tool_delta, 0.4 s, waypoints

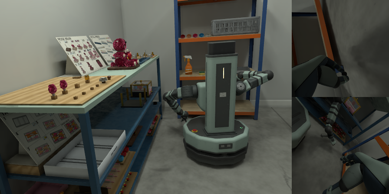R 739 660 2046, 0 100 0, -86 0 50, 81, tips 12 -11 103, 18 89 104, 4 89 105, -11 90 102. L 334 946 2192, -48 71 52, -73 0 -68, 3, tips 13 -28 105, 13 -51 105, 6 -37 56, -8 -35 49. Base. Camera 1026, -2 28 96, 100 7 0

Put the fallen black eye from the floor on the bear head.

R500500501500500500499t500501501i500499500m500500500r500500500 L439468373522502494497t500494498i501507498m500500500r500500500 B500500500
